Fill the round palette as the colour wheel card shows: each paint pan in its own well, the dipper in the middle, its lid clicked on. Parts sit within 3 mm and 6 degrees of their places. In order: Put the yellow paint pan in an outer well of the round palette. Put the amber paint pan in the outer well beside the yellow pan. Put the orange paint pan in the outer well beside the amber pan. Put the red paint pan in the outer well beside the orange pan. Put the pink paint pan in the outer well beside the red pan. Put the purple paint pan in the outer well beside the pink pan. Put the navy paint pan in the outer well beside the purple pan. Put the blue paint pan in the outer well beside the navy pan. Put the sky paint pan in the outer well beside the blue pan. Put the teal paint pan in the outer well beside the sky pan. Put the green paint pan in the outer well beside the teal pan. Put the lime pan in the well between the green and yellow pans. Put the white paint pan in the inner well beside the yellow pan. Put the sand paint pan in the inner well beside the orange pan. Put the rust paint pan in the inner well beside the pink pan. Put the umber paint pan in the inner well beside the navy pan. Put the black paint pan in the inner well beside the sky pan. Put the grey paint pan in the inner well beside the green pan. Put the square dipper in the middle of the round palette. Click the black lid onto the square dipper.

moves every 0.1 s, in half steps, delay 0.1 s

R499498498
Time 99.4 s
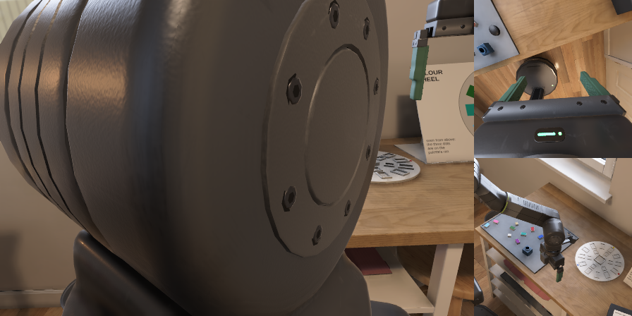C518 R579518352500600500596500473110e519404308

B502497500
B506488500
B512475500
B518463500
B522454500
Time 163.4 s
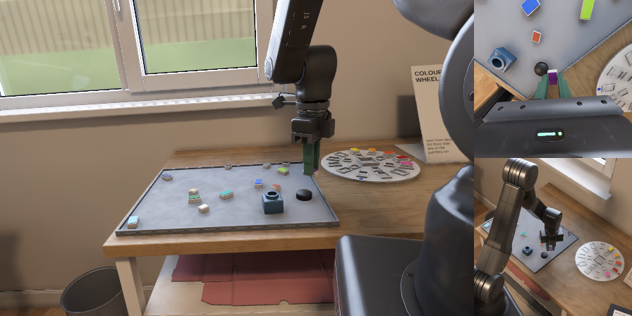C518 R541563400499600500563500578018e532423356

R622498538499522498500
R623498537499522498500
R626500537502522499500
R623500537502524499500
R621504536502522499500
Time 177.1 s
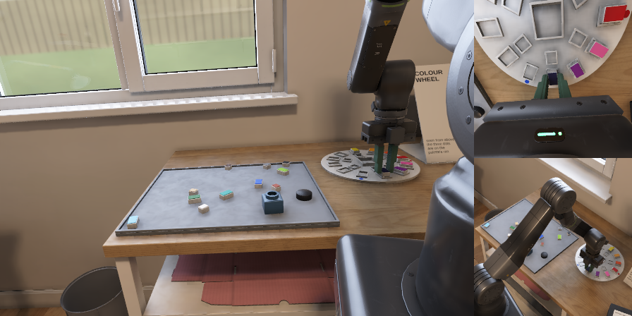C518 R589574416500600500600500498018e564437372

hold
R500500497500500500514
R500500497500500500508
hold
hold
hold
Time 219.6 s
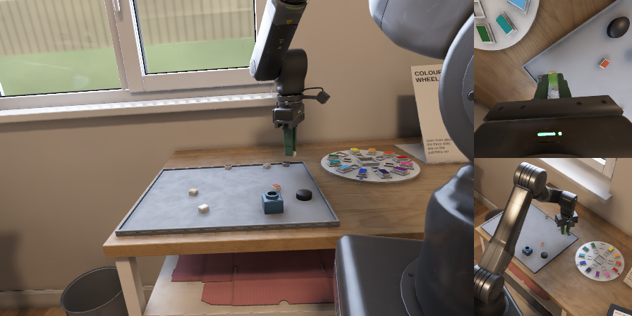C518 R534563435501600501457501410018e531437370

R545498523500428500500
R544498524500428500500
R544498524500428500500
R545498523500426500500
R547498525500426500500
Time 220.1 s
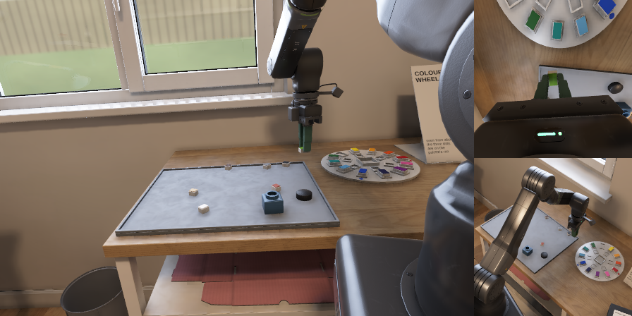C518 R545563442500600500522500402018e537440374

R545498523499426498500
R545498526502426499500
R545498526502428499500
R547498525500428500500
R544498524500426500500
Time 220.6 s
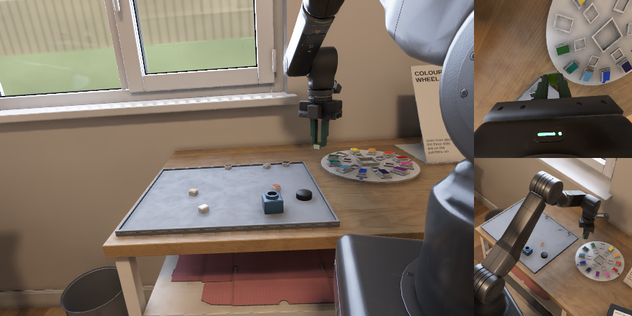C518 R557563449500600500578500438018e544444378

R547498525500426500500
R545498526500426500500
R544500524500428500500
R544504524502428499500
R543514523502430499500
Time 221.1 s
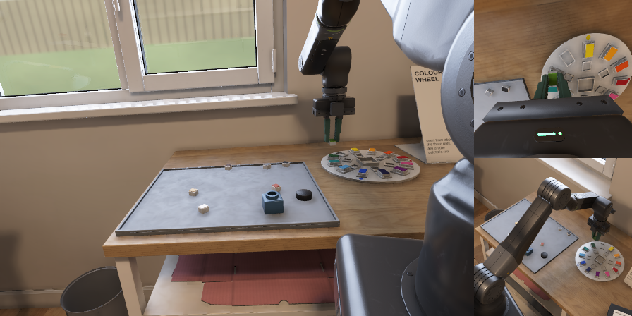C518 R569563456500600500600500501018e551450382

R540524522500434500500
R533530517500448500500
R524532512502464499500
R511524504502480499500
R503516500
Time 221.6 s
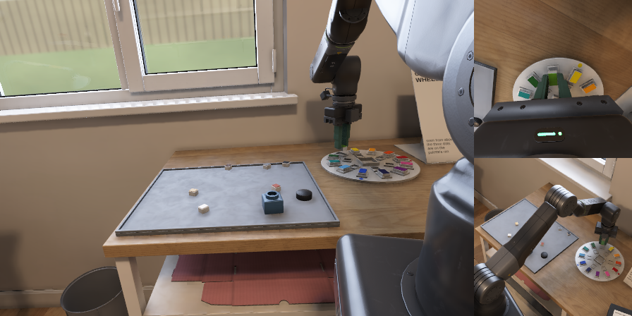C518 R578570461500600500589500546018e556459386

R502508499500498500500
hold
R500498497
hold
hold
hold
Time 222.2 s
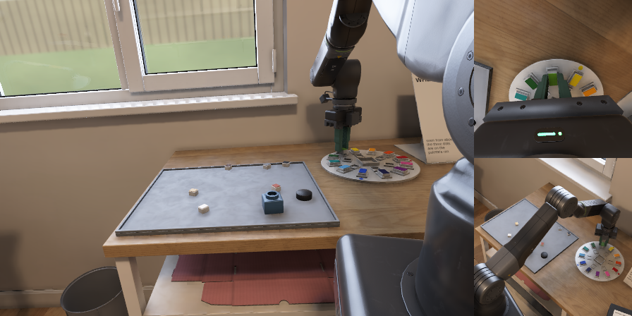C518 R578572461500600500588500548018e557461387

R500504500
R500508500500498500500
R499510498
R499508498
hold
hold
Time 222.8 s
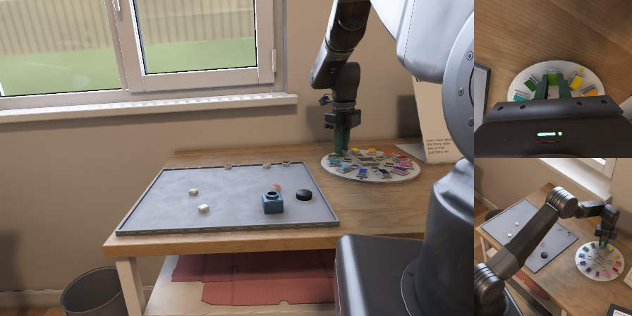C518 R578574461500600500587500549018e556462388

hold
R500500497500500500515
R500500497500500500508
hold
hold
hold
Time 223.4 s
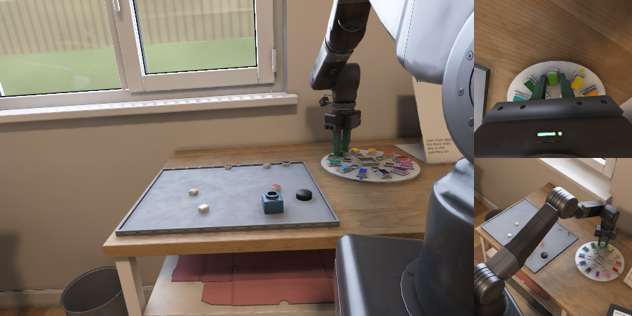C518 R577575461500600500587500549026e556462388

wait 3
R499482498500500500504
R496468495500498500500
R483456485500490500500
R467454473500482500500
R444464457500472500500
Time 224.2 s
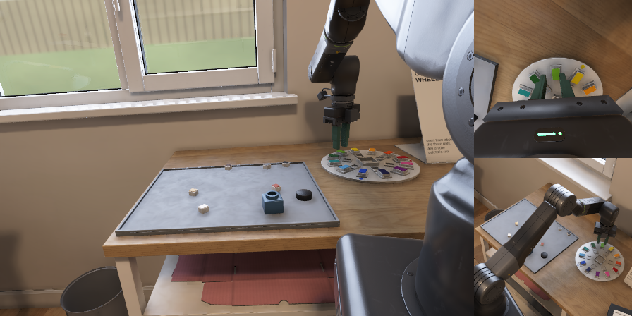C518 R575568459500600500585500553030e556458386

R428482442500462500500
R411496430500454500500
R402498424500450500500
R398498422500448500500
R398498422498448501500
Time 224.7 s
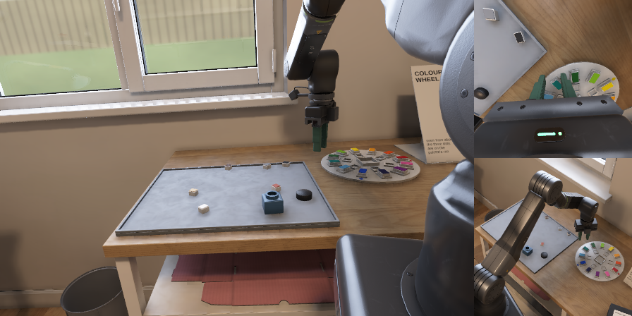C518 R553565443500600500559499581030e544443377

R399498421498448501500
R401498420500448500500
R401498420500448500500
R398500419498448501500
R398500419498448501500
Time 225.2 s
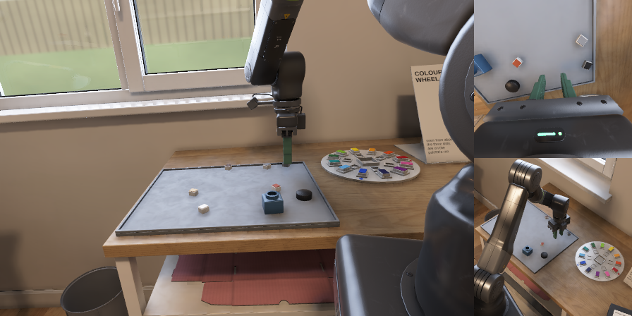C518 R526565422501600500514500599030e528433366

R398500419500448500500
R399500421500448500500
R399500421498448501500
R401500422498448501500
R402502424498450501500
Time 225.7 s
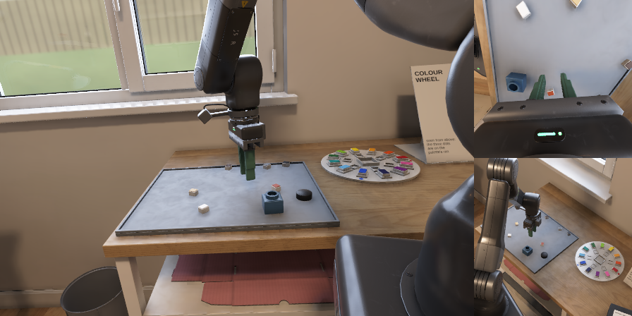C518 R498565401501600500466500594030e511429354

R410508428498454501500
R423514438500460500500
R442518454500470500500
R460518468498480501500
R479514483500488503500
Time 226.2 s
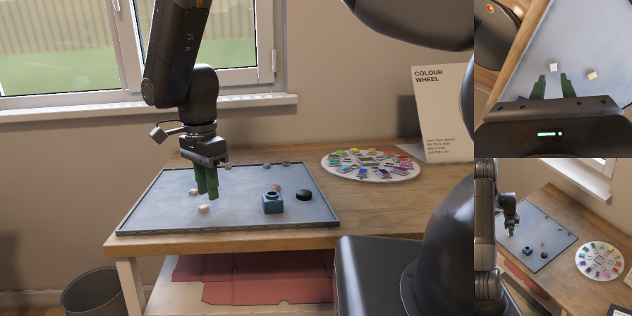C518 R478569386501600500435501576030e497429344

R494510492
R500506497
hold
hold
hold
R500508500500502500500
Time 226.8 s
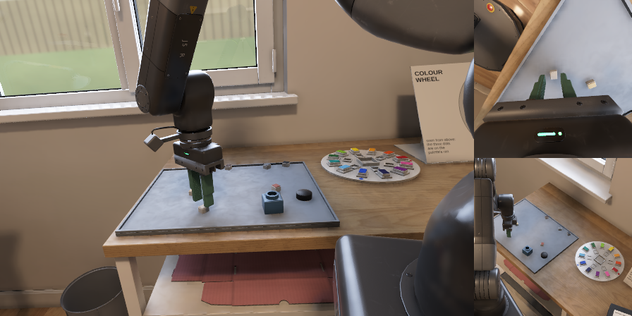C518 R476571385500600500432500574030e494431344

R497516500500504500500
R499518498
R502512499
R502508499
R502502499
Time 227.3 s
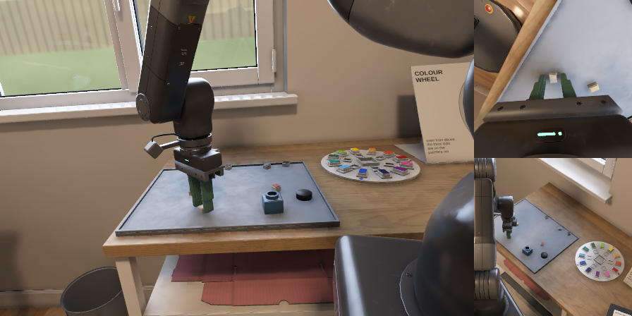C518 R476575385500600500434500575030e492434345

hold
R502498499500500500481
hold
hold
hold
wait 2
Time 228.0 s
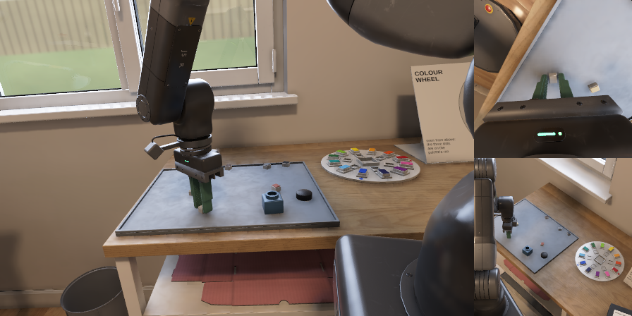C518 R476575385501600500434501575016e492434346

hold
R502498499500500500495
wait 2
R503482500500502500500
R507464502500504500500
R521448511500512500500
R539446521500522500500
R562460536500536500500
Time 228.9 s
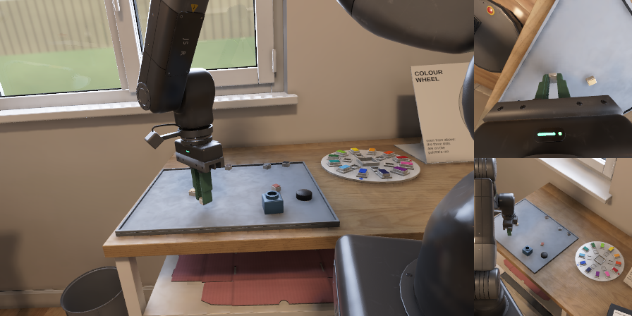C518 R477569386501600500437500577015e496430344

R582482548500548500500
R600494562500558500500
R612498571502564499500
R617500571502566499500
R616500570502566499500
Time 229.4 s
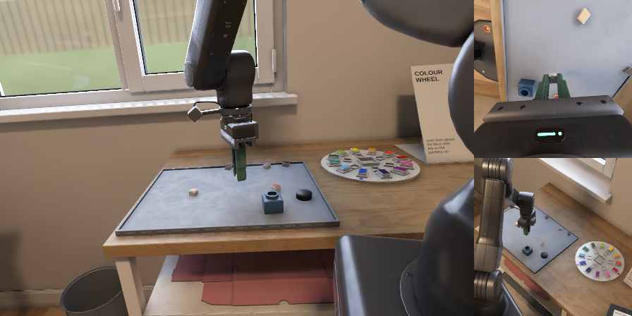C518 R500563400500600500477500597015e511426351

R615498568502568499500
R615498565502568499500
R617498567500568500500
R618498569500566500500
R617496571502566499500
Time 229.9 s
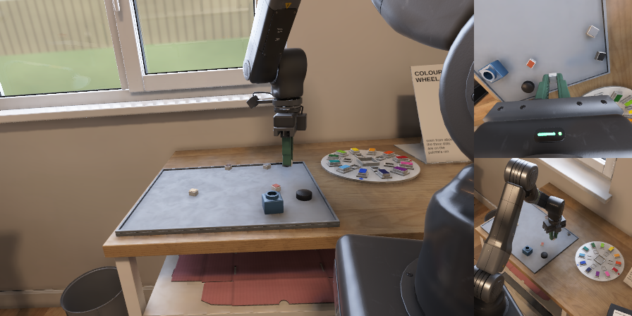C518 R530563418500600500539501592015e529430364

R615498571502568499500
R613498569502568499500
R615500568502566499500
R615500568502566499500
R614504567500566500500
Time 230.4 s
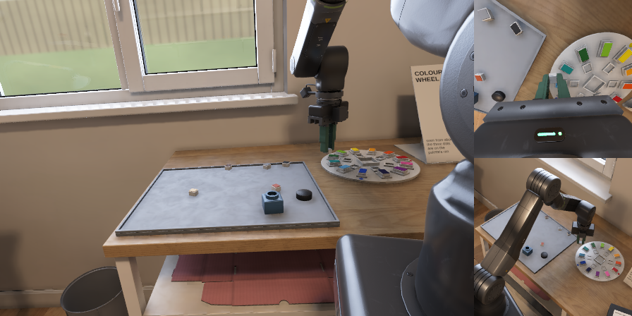C518 R561563437500600500585500552015e547438374

R603514560500560500500
R589524550502552499500
R565530539502538499500
R545530526502526499500
R523524513502514499500
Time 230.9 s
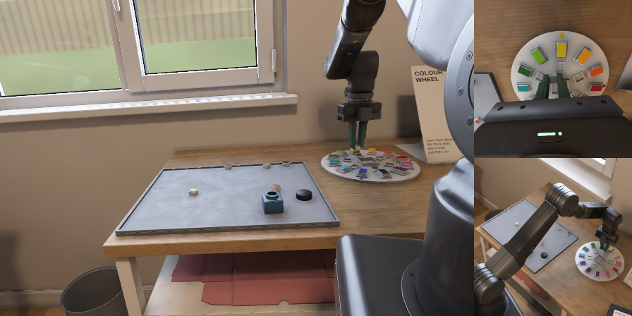C518 R586568452500600500600500504015e562453383

R508516504
R500508500
hold
hold
hold
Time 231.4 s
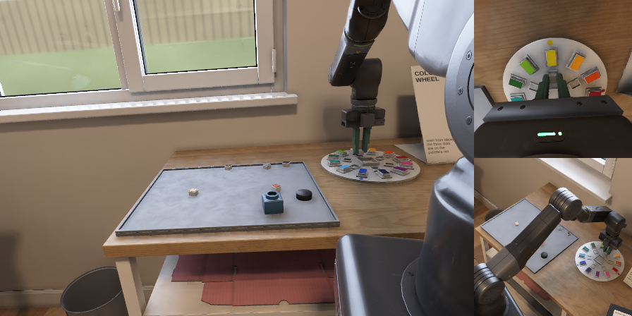C518 R589572454500600500600500498015e563457385

hold
hold
hold
R499498498
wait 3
R500502497
R502508499
R502510499
R500508500
R499504498
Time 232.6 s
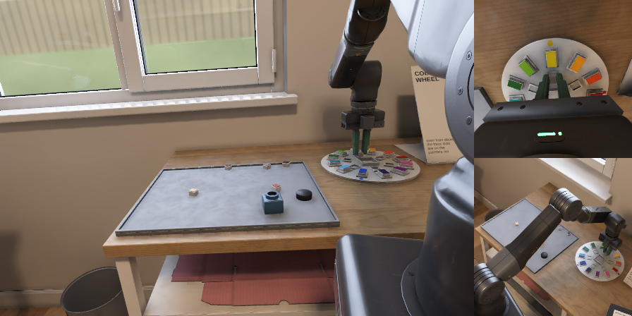C518 R590574454500600500600500498015e563458385

hold
hold
hold
R500498497500500500514
R500498497500500500508
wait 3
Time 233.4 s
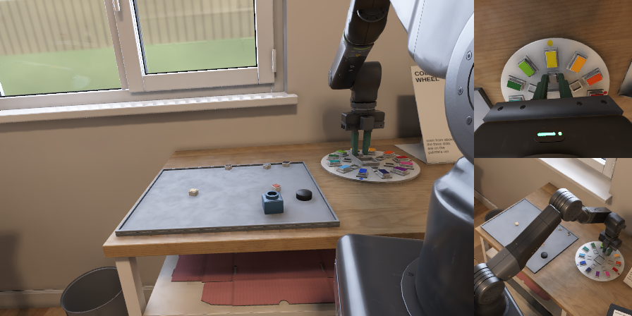C518 R589574454500600500600500498023e563459386

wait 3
R498484497500500500507
R492470496
R478456491500494500500
R461454482500488500500
R434464473500482500500
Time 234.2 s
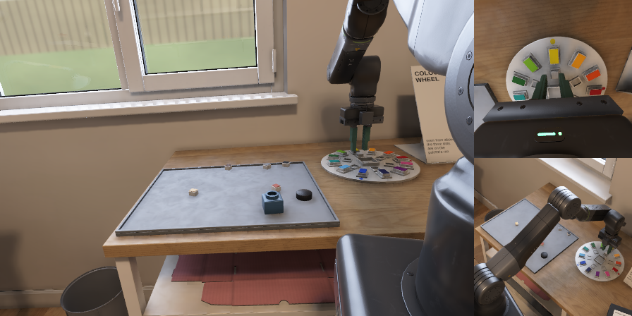C518 R587569454500600500600500500023e562455384

R409482464500476500500
R393494456500470500500
R384496450500468500500
R378498449500466500500
R376500449498466501500
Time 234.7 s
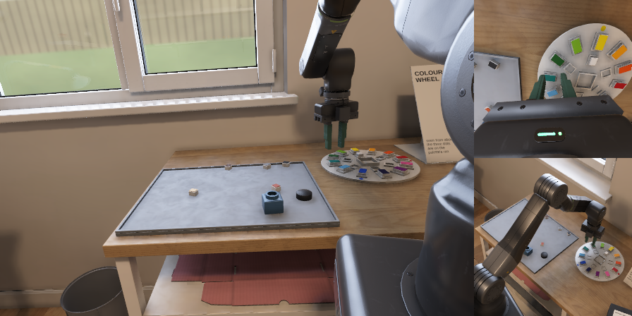C518 R563565444501600500597499523030e548443377

R376500449498466501500
R376498449500466500500
R377498448500464500500
R378498449500466503500
R380498451500466503500
